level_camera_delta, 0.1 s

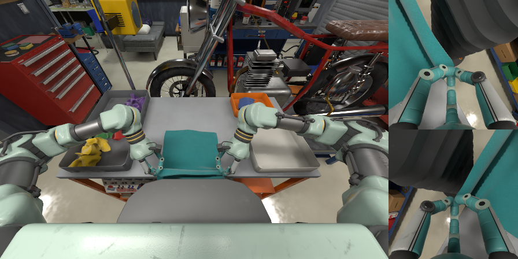R 120 501 180, -31 82 -48, -1 51 86, 4, tips 0 -6 146, 11 6 145, -8 8 146. L -154 508 182, 31 82 -47, 1 -50 -87, 0, tips 0 4 146, 7 1 141, -6 -9 144. Base. Head 0 52. Camera 1488, 0 79 61, 100 0 0

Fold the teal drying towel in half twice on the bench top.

R500486547490500500513t500521486i476487482m524482480 L500494549489500500513t500481487i482505488m521518483 B500500500 E500500
